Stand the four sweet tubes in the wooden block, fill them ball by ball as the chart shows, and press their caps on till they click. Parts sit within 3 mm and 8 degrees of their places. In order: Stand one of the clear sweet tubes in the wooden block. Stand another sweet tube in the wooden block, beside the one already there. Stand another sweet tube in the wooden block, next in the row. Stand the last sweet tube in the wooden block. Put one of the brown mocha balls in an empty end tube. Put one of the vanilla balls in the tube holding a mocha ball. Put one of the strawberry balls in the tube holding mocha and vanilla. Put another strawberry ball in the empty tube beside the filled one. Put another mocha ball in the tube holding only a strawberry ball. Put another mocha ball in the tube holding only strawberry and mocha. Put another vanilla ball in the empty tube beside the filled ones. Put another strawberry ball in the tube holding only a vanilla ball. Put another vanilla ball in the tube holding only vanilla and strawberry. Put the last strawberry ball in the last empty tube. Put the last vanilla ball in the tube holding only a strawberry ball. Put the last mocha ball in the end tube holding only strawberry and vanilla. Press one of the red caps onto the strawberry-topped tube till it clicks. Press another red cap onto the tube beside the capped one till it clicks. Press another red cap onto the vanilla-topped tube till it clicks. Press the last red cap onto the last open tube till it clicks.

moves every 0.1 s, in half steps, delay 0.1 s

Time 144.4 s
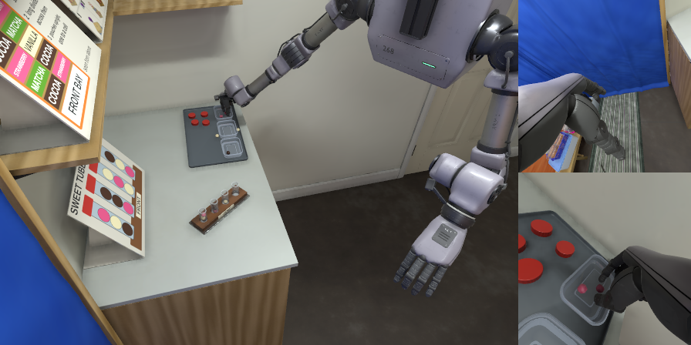C544 R456754617500600500464500593011t515528624i522565625m505543574r489540566l473538559e530659574 L584682361500600500572500569096t515512623i526395624m505394625r484394622l460398603e649678425

hold
Rt500504500
Rt500504500i500496500
Rt500504500i500496500
Rt500499500i500499500
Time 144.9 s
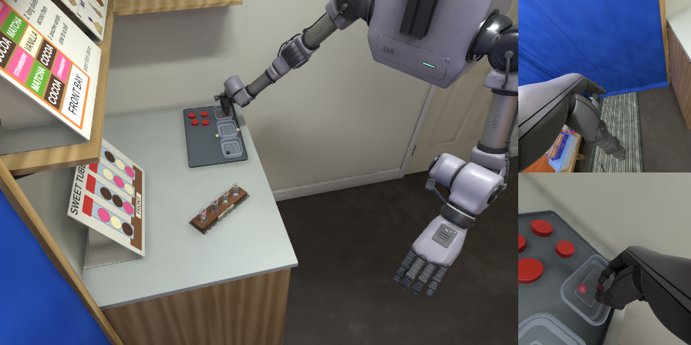C544 R456754617500600500464500593004t515533624i522561626m505543574r489540566l473538559e530659574 L584682361500600500572500569096t515512623i526395624m505394625r484394622l460398603e649678425

Rt501503499i500497499m500500499r500500499l500500499
Rt501505498i500495498m500500497r500500497l500500497
R500494500t501507498
R500484500m500500497r500500497
R501474503i500495499m500500497r500500497l500500498
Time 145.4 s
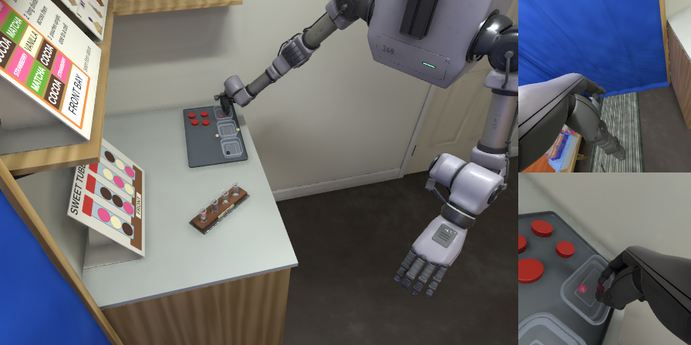C544 R456753617500600500464500593003t515534624i522560625m505544571r489540563l473538557e531659574 L584682361500600500572500569096t515512623i526395624m505394625r484394622l460398603e649678425

R500470500m500500497l500500498
R501474498t501505499m500500497r500501498
R501484498
R500492500r500501499l500501499
hold
